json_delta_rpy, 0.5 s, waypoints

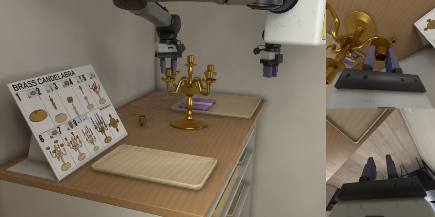R 315 -290 1049, 0 0 -100, -8 -100 0, 28. L 464 199 1101, 1 -1 -100, 46 89 0, 29. Base. Camera -547 1145 1321, 71 -65 -26, -67 -74 1

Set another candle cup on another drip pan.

{"right": {"position": {"x": -0.6, "y": -0.3, "z": 0.0}, "rotation": {"roll": 0.0, "pitch": 0.0, "yaw": -0.1}}, "left": {"position": {"x": -1.1, "y": -0.2, "z": -2.3}, "rotation": {"roll": 0.5, "pitch": 0.1, "yaw": -24.9}, "grip": 0.46}, "base": {"forward": 0.0, "left": 0.1, "turn_left": 0.0}}
